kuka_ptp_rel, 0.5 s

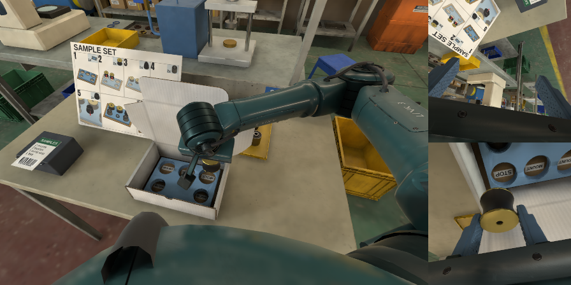R joints 78 30 -91 123 -123 101 -60, 400 -108 140, 35 -19 -92, 49 87 0, 49. L joints 119 46 -89 94 -103 93 -119, 562 263 457, 60 18 -78, -27 96 1, 110. Torso joints 443. Base. Head -17 49. Camera 104 -23 549, 63 -20 -75, -30 -96 0

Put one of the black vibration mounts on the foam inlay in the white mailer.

R: PTP_REL {A1 -2.61, A2 -10.72, A3 -2.13, A4 -16.72, A5 -3.04, A6 -4.38, A7 -1.60}
R: GRIP(39.0)
